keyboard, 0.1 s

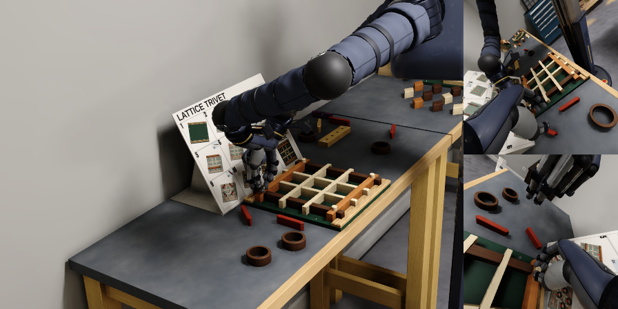R 37 816 1673, 0 100 0, -76 0 -65, 5, tips 15 36 124, 23 56 124, 7 57 125, -10 40 59, -21 40 53. L 37 724 1532, 0 100 0, -63 0 -78, 23, tips 15 -28 124, 24 -66 126, 6 -66 126, -10 -40 66, -21 -39 59. Base. Camera 866, -2 39 92, 100 6 0

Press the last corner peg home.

R> x5 thumb 0 -1 1 index 0 2 1 middle 0 1 1 little 0 0 -1
